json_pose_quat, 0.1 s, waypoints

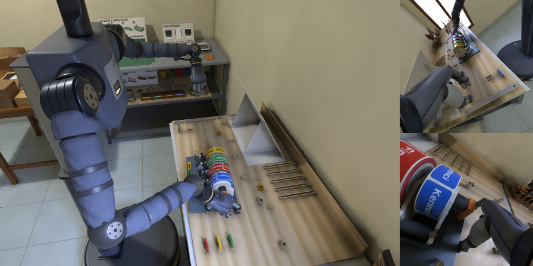R 472 -189 27, 3 10 -99, 100 -7 2, 96, tips 9 -9 123, 22 109 123, 6 104 126, -10 40 66, -21 39 59. L 398 437 205, 0 0 -100, -15 99 0, 21, tips 15 -29 125, 24 -65 126, 6 -65 126, -10 -40 66, -21 -39 60. Base. Camera 358 -786 891, 4 78 -62, 100 -5 -1
{"right": {"position": [0.472, -0.189, 0.027], "rotation": [0.028, -0.729, -0.683, -0.043], "gripper": 0.096, "thumb": [0.009, -0.009, 0.123], "index": [0.022, 0.109, 0.123], "middle": [0.006, 0.104, 0.126], "ring": [-0.010, 0.040, 0.066], "little": [-0.021, 0.039, 0.059]}, "left": {"position": [0.398, 0.437, 0.205], "rotation": [0.002, -0.073, 0.997, 0.001], "gripper": 0.021, "thumb": [0.015, -0.029, 0.125], "index": [0.024, -0.065, 0.126], "middle": [0.006, -0.065, 0.126], "ring": [-0.010, -0.040, 0.066], "little": [-0.021, -0.039, 0.060]}, "base": [0.000, 0.000, 0.000]}

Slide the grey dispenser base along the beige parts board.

{"right": {"position": [0.471, -0.165, 0.027], "rotation": [0.040, -0.712, -0.700, -0.047], "thumb": [0.018, -0.009, 0.123], "index": [0.042, 0.106, 0.122], "ring": [-0.010, 0.040, 0.065], "little": [-0.021, 0.039, 0.058]}, "left": {"position": [0.399, 0.439, 0.203], "rotation": [0.002, -0.073, 0.997, -0.001], "gripper": 0.022, "little": [-0.021, -0.039, 0.059]}}
